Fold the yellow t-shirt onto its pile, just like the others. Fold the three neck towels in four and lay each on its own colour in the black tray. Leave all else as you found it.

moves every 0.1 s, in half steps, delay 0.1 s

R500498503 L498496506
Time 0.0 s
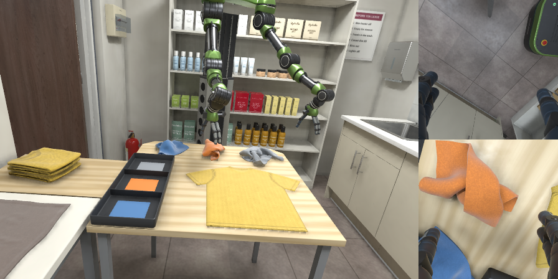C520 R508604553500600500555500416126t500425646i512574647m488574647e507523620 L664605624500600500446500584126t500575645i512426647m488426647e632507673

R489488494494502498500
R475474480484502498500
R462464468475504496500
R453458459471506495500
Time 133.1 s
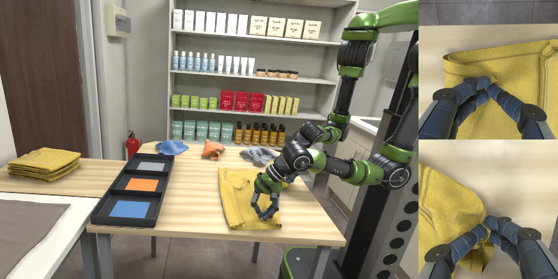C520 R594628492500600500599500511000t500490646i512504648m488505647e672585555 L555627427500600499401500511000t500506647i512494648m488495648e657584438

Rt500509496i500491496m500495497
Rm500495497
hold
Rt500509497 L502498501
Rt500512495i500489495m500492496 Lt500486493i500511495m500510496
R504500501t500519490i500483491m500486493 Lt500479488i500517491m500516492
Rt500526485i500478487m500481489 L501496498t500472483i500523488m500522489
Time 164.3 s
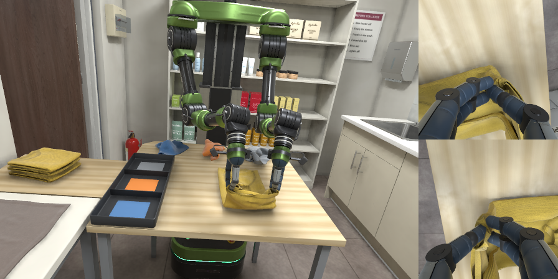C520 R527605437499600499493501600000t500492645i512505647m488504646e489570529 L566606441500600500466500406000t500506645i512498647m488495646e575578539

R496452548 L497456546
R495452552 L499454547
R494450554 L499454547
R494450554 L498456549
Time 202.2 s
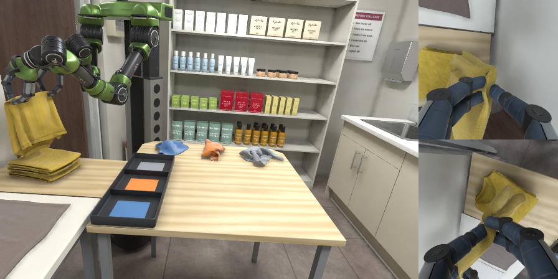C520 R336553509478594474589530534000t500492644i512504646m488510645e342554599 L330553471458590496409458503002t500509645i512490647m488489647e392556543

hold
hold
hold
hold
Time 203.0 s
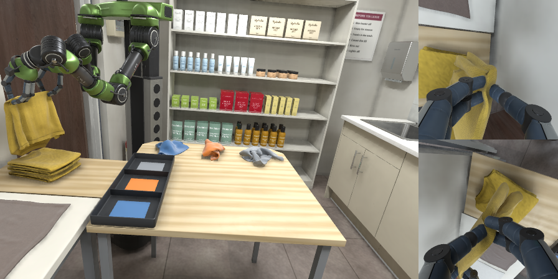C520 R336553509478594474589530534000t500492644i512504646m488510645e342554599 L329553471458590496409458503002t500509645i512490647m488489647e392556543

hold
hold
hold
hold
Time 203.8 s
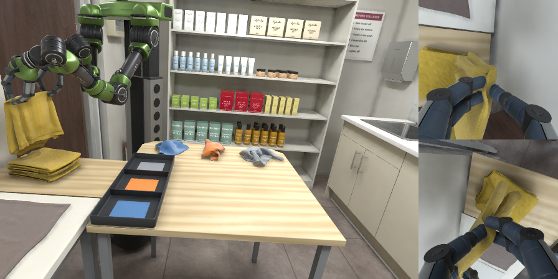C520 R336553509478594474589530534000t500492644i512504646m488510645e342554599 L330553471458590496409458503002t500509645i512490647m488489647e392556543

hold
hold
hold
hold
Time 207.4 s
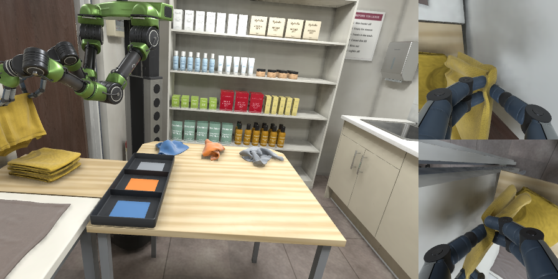C520 R312557513461590479586543528000t500492644i512504646m488510645e333560603 L307558475446584500417446511002t500509645i512490647m488489646e385555546

R471526511 L474524508
R487532507 L490530507
R494536505 L496534505499500502500
R498538503 L498536503
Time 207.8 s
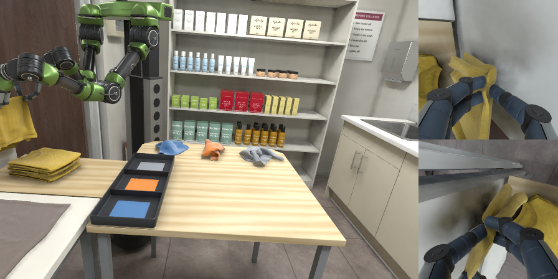C520 R306561515457588480584547526000t500492644i512504646m488510645e331562605 L301562476443582501418444513002t500509645i512490647m488489646e384555546

R498540503 L497538500
R497540500 L496538502
R497540500 L498536503
R499540502 L499536504
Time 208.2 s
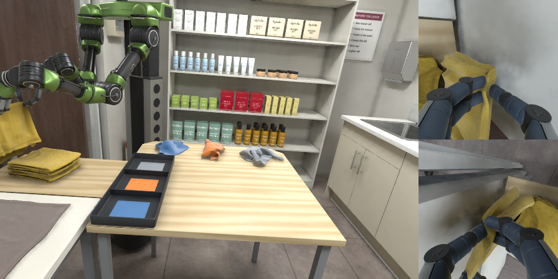C520 R306567514457588480584547526000t500492644i512504646m488510645e331564607 L301568476443582501419443513002t500509645i512490647m488489646e384557548

R499538504 L502538504
R508530503498500499500 L509528502
R517518501 L516518499
R526512500497500498500 L522508497
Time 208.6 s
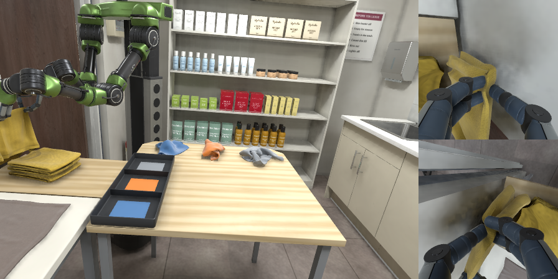C520 R306574514457588480584547526000t500492644i512504646m488510645e330566609 L301574476443582501419443513002t500509645i512490647m488489646e385558549

R530508498 L525506497
R531506499497498498500 L525504497
R531504499497498498500 L524506498
R530504500 L524504498
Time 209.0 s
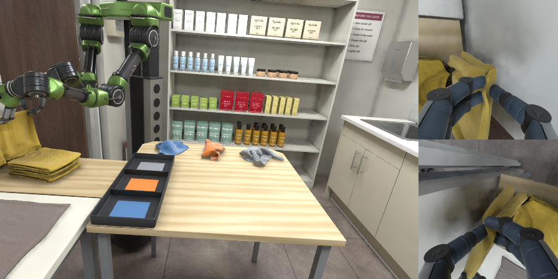C520 R310576513458588478585547526000t500492644i512504646m488510645e332565609 L305575475443582501419443513002t500509645i512490647m488489646e387559549

R529506502497500498500 L525504497
R533510500495500496500 L529508495
R538514496495498494500 L533516493
R542518495495498491500 L536520492
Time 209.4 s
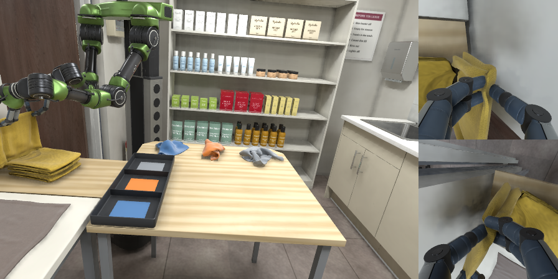C520 R315577513459588477585546525000t500492644i512504646m488510645e334565610 L309576474443582501419443513002t500509645i512490647m488489646e389560549

R542520495496498489500 L538524494
R544524496496498489500 L539524495
R542524495496498489500 L538524496
R532518497 L530516498
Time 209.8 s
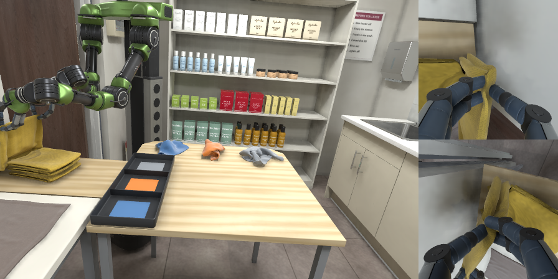C520 R321580512464590474587542525000t500492644i512504646m488510645e335565610 L315580473443582501419443513002t500509645i512490647m488489646e392561550

hold
hold
L500500503
hold
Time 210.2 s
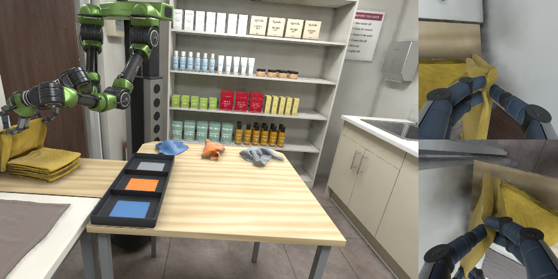C520 R325583511467590473588540525000t500492644i512504646m488510645e336565610 L318582472443582501419443513002t500509645i512490647m488489646e393562550

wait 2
R512504501498498496500 L513504500
R523510500498498493500 L525510497
R531516499497498490500 L536516495
R535518497496498489500 L538518496
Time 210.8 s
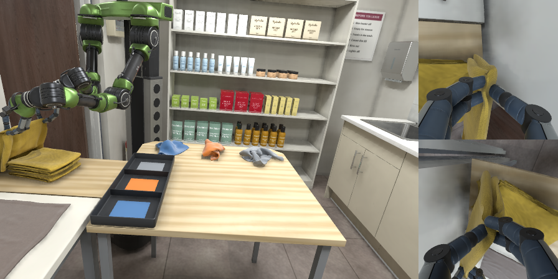C520 R327583510469591472589539526000t500492644i512504646m488510645e337565610 L320583472443582501419443513002t500509645i512490647m488489646e394562550

R537518498496498489500 L541520496
R540518498496498489500 L541522496
R538520499496498489500 L541522496
R538520499496498489500 L539520495
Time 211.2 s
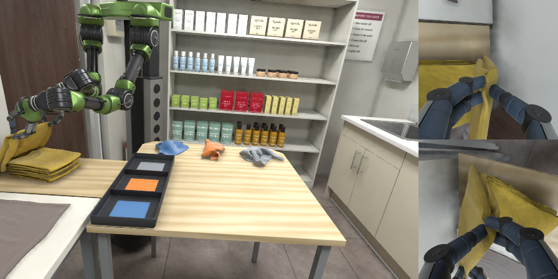C520 R333587509474592470590534526000t500492644i512504646m488510645e338565610 L326587471443582501419443513002t500509645i512490647m488489646e397563551

R538520499496498489500 L541518496
R540520498496498489500 L541516496
R538522496496498489500 L541520496
R536526495497500488500 L538524494
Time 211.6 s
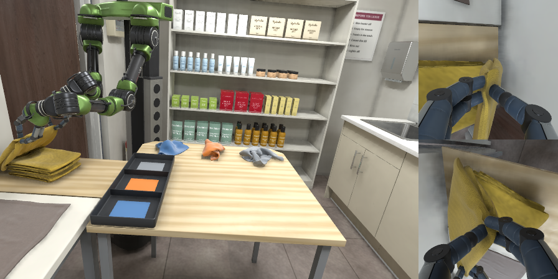C520 R339590509479592468592530526000t500492644i512504646m488510645e339565611 L333590470443582501419443513002t500509645i512490647m488489646e400564551

R536528495497500488500 L536528495
R538528496498502486500 L535530497
R540528498498500486500 L535532497
R538526496498502486500 L536532495
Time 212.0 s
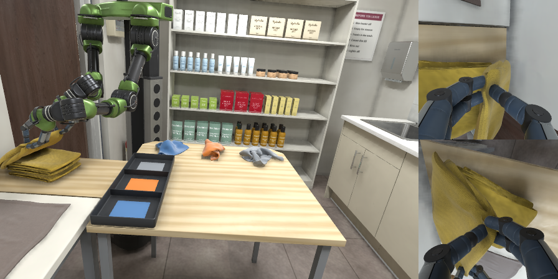C520 R345595507485593467594524526000t500492644i512504646m488510645e340564610 L338594469443582501419443513002t500509645i512490647m488489646e402565551

R536528495498502486500 L539532495
R535528494498502486500 L539532495
R535530494498500486500 L542532495
R535528494498500486500 L539530495
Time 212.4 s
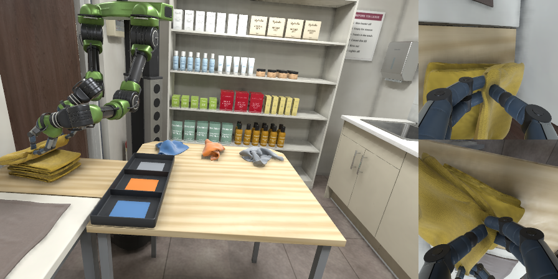C520 R351599506492594466595517525000t500492644i512504646m488510645e342563609 L345600468443582501419443513002t500509645i512490647m488489646e405565551

R529526495 L532526497
R524524496499500492500 L524522498
R520522497499500494500 L517520498
R516522499499500494500 L514520498
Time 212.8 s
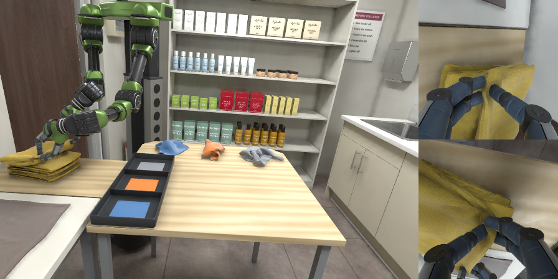C520 R356604505497594466596512524000t500492644i512504646m488510645e343562609 L350604467443582501419443513002t500509645i512490647m488489646e407565550

R516522499499498494500 L516520499
R516524499500498493500 L516522499
R517524501 L518522499
R516522502499500494500 L517520501
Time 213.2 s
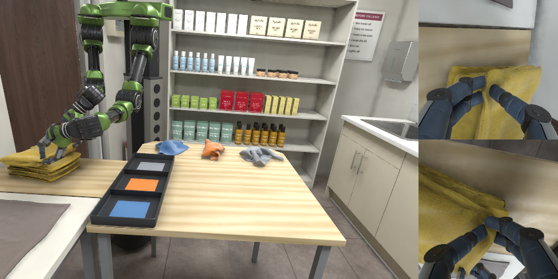C520 R358608504500594466596509525000t500492644i512504646m488510645e343562608 L352608466443582501419443513002t500509645i512490647m488489646e408564550

R513516503 L512514501
hold
hold
hold
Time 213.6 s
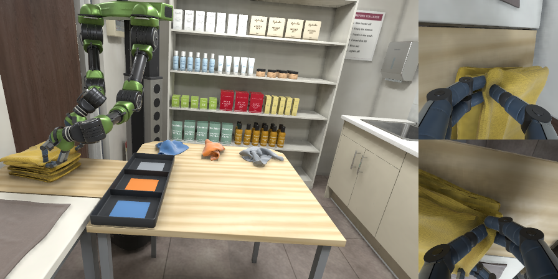C520 R361611504502594466597507525000t500492644i512504646m488510645e344561608 L355611466443582501419443513002t500509645i512490647m488489647e409564549

hold
R503500502 L504500501
R506500502 L507500500
R509500502 L509500502
R510502503 L509500502
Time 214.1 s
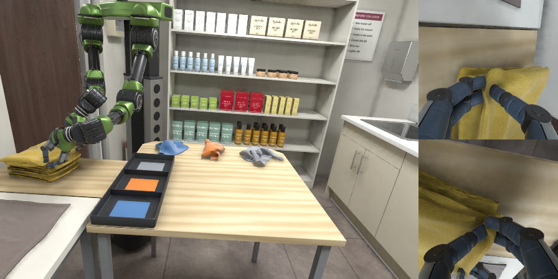C520 R361611504502594466597507525000t500492644i512504646m488510645e344561608 L355611466443582501419443513002t500509645i512490647m488489647e409564549

hold
hold
L502500501
R500500503
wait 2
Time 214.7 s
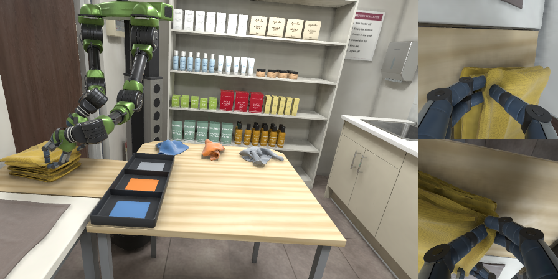C520 R362611504502594466597507525000t500492644i512504646m488510645e345561607 L356611466443582501419443513002t500509645i512490647m488489647e409564549

R500500503
R503500502t500519490i500485492m500488495 L503498502t500478488i500517492m500518492
R507498500t500506496i500498497m500498498 L507498500t500492494i500505496m500506496
R513498500t500490500i500513500m500509501 L513498500t500509499i500492499m500493499
R516496499t500484502i500519501m500512502 L516498499t500515500i500487500m500488500
R521494499t500483502i500520501m500512502 L521494499t500516502i500486501m500487501
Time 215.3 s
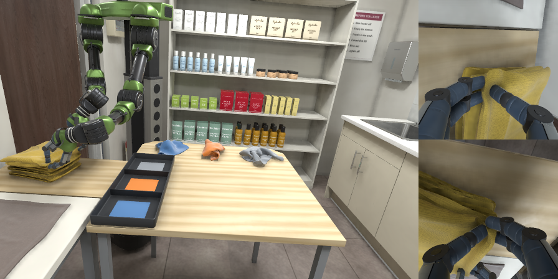C520 R363611504502594466597507525002t500490643i512506645m488513645e345560607 L357611466443582501419443513005t500511644i512489646m488488646e410564549

R525490497t500486502i500511501m500507501 L528492499t500511501i500491501m500492501
R532490497t500491500i500503500m500502500 L535488497t500503500i500497500m500497500
R538490496t500495500 L538488496
R538480496500498500500t500501500 L536476495500498497500i500501500m500501500
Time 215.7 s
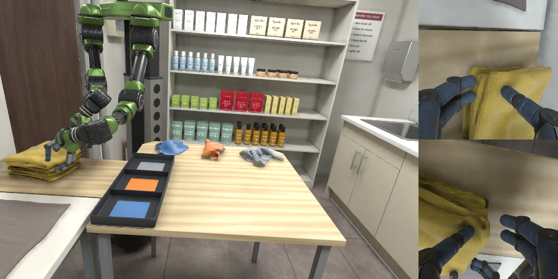C520 R367610503502594466597507525034t500472646i512524647m488523647e347558605 L361611465443582501419443513032t500526646i512476647m488476647e411563548

R532462497500496503500t500505500 L528460496497496490500t500499500
R527448498499496504500 L521442499495492484500
R521436499498496506500 L516432502494490478500
R509430502500496507500 L504426505494488478500
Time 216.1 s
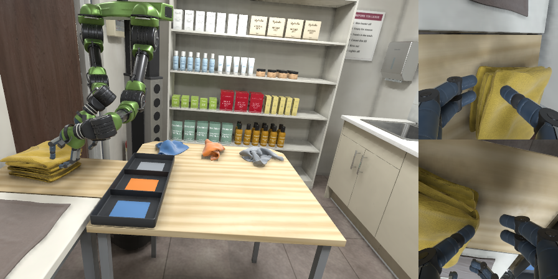C520 R373606502502594466596508526032t500474646i512523646m488523647e350555604 L366606464446584499417446512030t500524645i512477647m488477647e413564549

R491424505502496507500t500501500 L485422506496488476500
R474418508502496507500 L468416508496488476500
R463416509504496505500 L457412510496486476500
R457414510504496505500 L456410511497486478500
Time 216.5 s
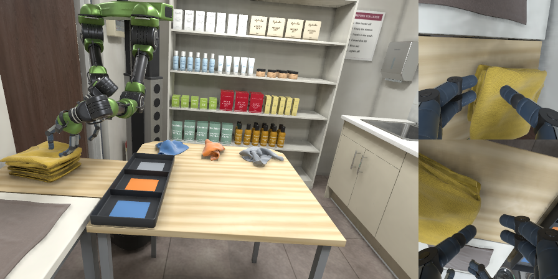C520 R373595502499594466595511528030t500476646i512523646m488523647e351554603 L366595464457590494410458508030t500524645i512477647m488477647e411566551

R455414513505496506500 L456410514496486479500
R457412513504496508500 L459410514496488479500
R459412511504496508500 L460410512496488476500
R465424509 L468424508497488480500
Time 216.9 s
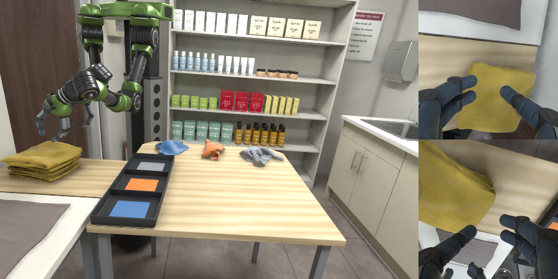C520 R366582503497595468594513531030t500476646i512523646m488523647e349554602 L359581465469594489405469502030t500524645i512477647m488477647e406565551

R478450506 L478450509497492488500
R489474504
hold
hold
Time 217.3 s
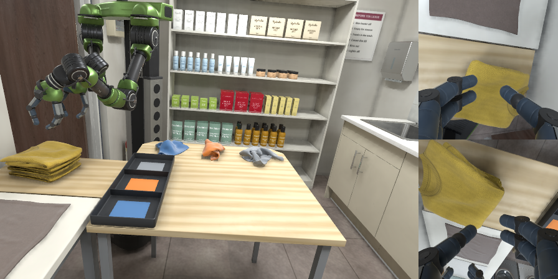C520 R362573504495595469594515532030t500476646i512523646m488523647e349553601 L356572466478596486403477498030t500524645i512477647m488477647e401563549

hold
hold
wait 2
L498498503
R498498503
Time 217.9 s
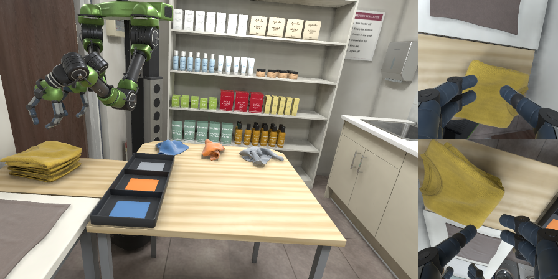C520 R362572504495595469593515532030t500476646i512523646m488523647e349553601 L356572466478596486403477497030t500524645i512477647m488477647e401563549

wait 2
B497499505
R499498504 B489495518
B478488535
L504492511500500500500 B469483551
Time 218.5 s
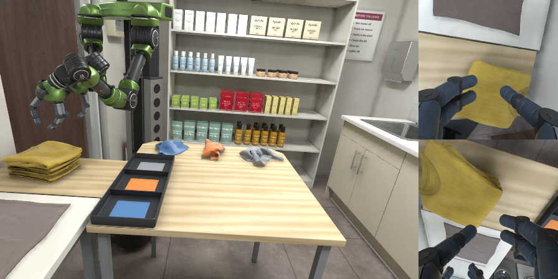C520 R365573505496595470593515534030t500476646i512523646m488523647e350553602 L359573467478597486403477495030t500524645i512477647m488477647e404563551

R503492515499500502500 B463480561
L500492510 B461479564
B464479560
B471483550
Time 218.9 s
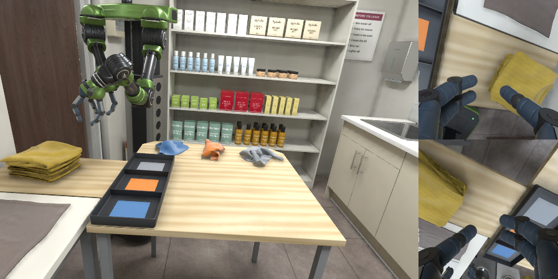C520 R391572523500595469586516549030t500476646i512523646m488523647e359553615 L392571485481597482405477479030t500524645i512477647m488477647e421563574

B480489534
B491496515
B499502503
B500507500
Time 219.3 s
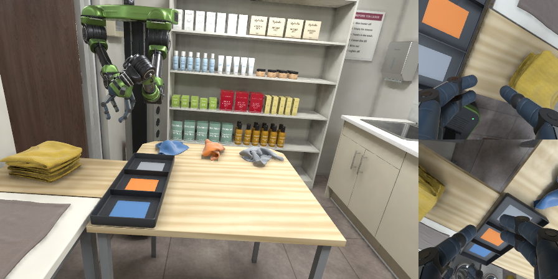C520 R404572535503595469580516558030t500476646i512523646m488523647e364553623 L409571497483597480408477470030t500524645i512477647m488477647e429563589

B498512502
B497516503
B496521505
B494525506
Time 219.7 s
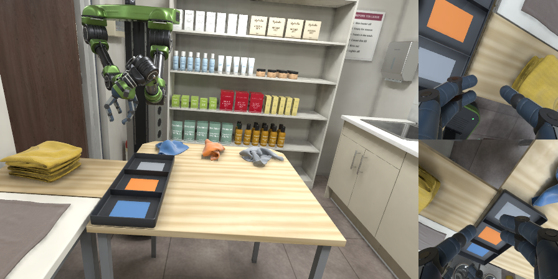C520 R409573534504595469580515558030t500476646i512523646m488523647e368553623 L414572495483597481408477469030t500524645i512477647m488477647e434563588

B493530506
B493534507
B492538508
B491542509
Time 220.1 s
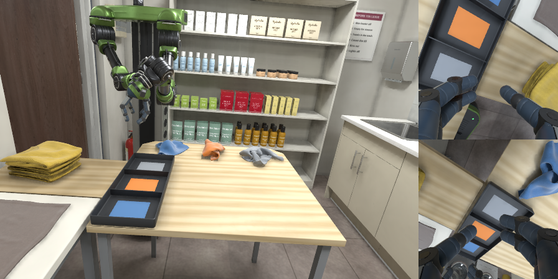C520 R424572534504595469579516560030t500476646i512523646m488523647e382553622 L430572496483597480408477467030t500524645i512477647m488477647e448563589

B491546510
B490549511
B489552512
B488555512
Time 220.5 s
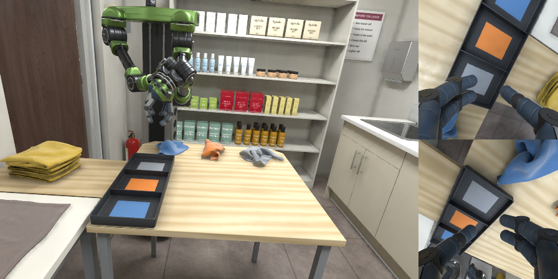C520 R448572535505595469577516562030t500476646i512523646m488523647e403553622 L455572497484597480409477465030t500524645i512477647m488477647e470563590

B488557512
B487560513
B487562514
B486563514
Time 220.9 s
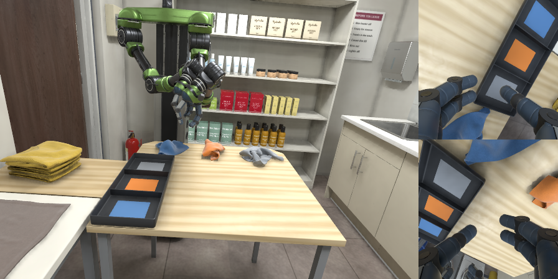C520 R478572537506595470575516565030t500476646i512523646m488523647e430553622 L486572499484597479411477461030t500524645i512477647m488477647e498563593

B486564514
B486566514
B486566515
B486566515
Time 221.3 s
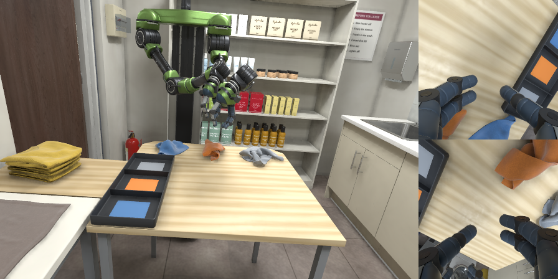C520 R512572540508595470572516568030t500476646i512523646m488523647e460553623 L522572503485597479412477458030t500524645i512477647m488477647e530563597

B486566515
B486566514
B486565514
B486563514
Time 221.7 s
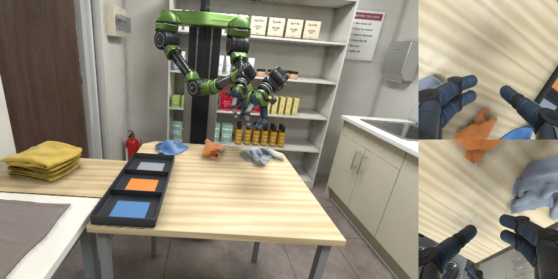C520 R547572545509595470569516571030t500476646i512523646m488523647e491553626 L558572508486597478414477454030t500524645i512477647m488477647e562563603

B487562514
B487560513
B488558512
B488556512
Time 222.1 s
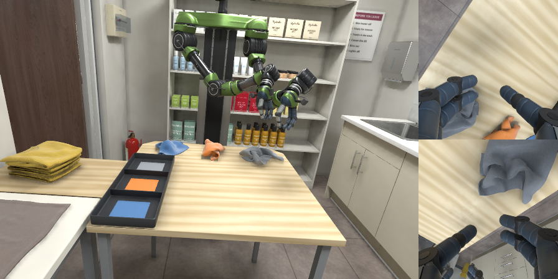C520 R579572551510595471566516573030t500476646i512523646m488523647e521553629 L592572515487597478416477450030t500524645i512477647m488477647e592563609

B489553512
B489550511
B490546510
B491543509
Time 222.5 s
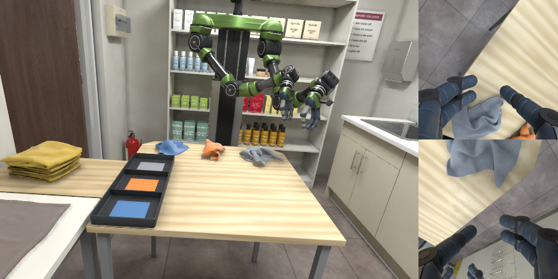C520 R607572557511595471563516576030t500476646i512523646m488523647e545553633 L621572521488597477418477447030t500524645i512477647m488477647e617563616

B492539509
B493535508
B494531507
B495527506
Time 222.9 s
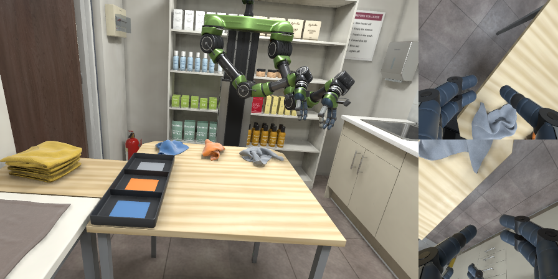C520 R627572562512595471561516577030t500476646i512523646m488523647e564553637 L643572527488597477419477445030t500524645i512477647m488477647e636563621

B495522505
B496517504
B497513503
B499508501
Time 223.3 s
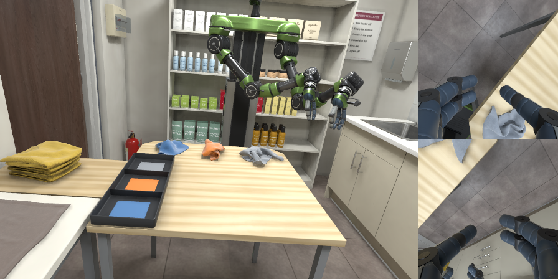C520 R639572566512595472560516578030t500476646i512523646m488523647e575553639 L655572531489597477420477444030t500524645i512477647m488477647e647563625

hold
hold
hold
hold
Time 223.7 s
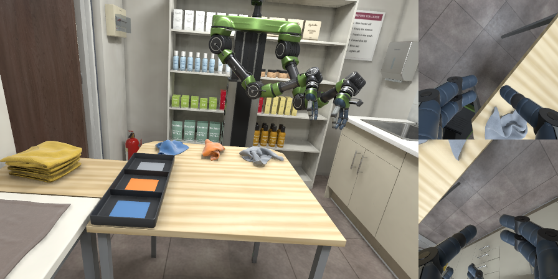C520 R641572566512595472560516578030t500476646i512523646m488523647e577553640 L657572531489597477420477444030t500524645i512477647m488477647e649563625

hold
hold
R499498502
hold
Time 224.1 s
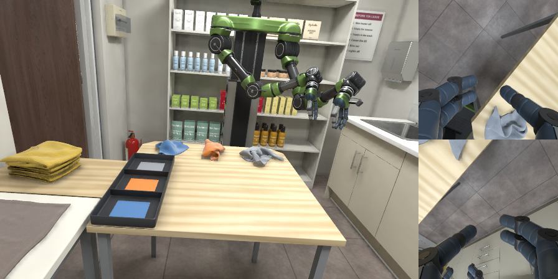C520 R641572566512595472560516578030t500476646i512523646m488523647e577553640 L657572531489597477420477444030t500524645i512477647m488477647e649563625

hold
hold
hold
hold
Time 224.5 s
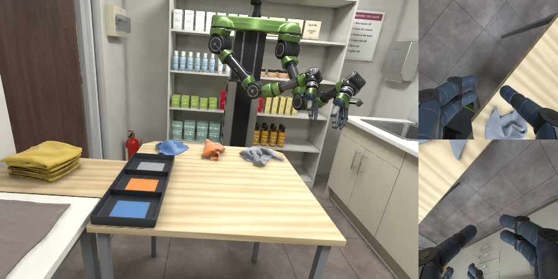C520 R641572566512595472560516578030t500476646i512523646m488523647e577553640 L657572531489597477420477444030t500524645i512477647m488477647e649563625

R469516514503502502500t500502500i500499500m500498500 L473516515501504498500t500498500i500502500m500502500
R438532525506504505500t500506498i500496499m500495499 L449534527504508495500t500494499i500505499m500505499
R410548534510506507500t500502500i500498500m500498500 L426550537505512494500t500498500i500502500m500502500
R399554539511508506500t500506498i500495499m500496499 L417552539506514492500t500494499i500505499m500505499
R398554537512508507500t500498501i500500501m500501501 L414554540506514492500t500502500i500499500m500499500
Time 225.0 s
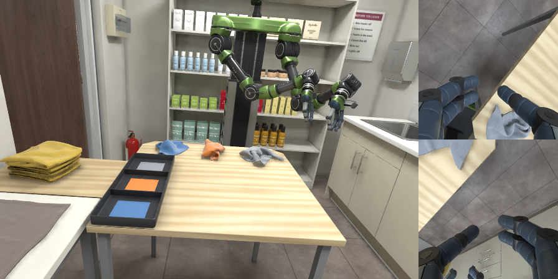C520 R635576569510596474561515578023t500480645i512521646m488520646e572558641 L652576534490597478418479446023t500521645i512480646m488480646e646566628

R398554537512508507500 L415554538506514492500
R401552537511508509500m500502500 L414558540508514493500t500503501
R401552537511508509500m500501500 L414558540508514493500
R397554539513508510500 L413558541508514493500
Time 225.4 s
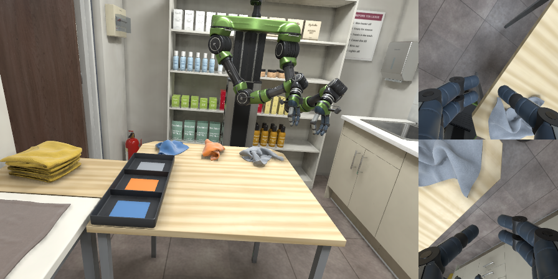C520 R619585574506598479564512576025t500478645i512521647m488521647e562567646 L638585540492598482414485452025t500522645i512480646m488480646e639571634

R397554542513506510500 L414558542506514492500
R408560540512504507500 L418562541508512493500
R424564540512504504500 L425568538509512495500
R437570540513502503500 L430570535511512496500
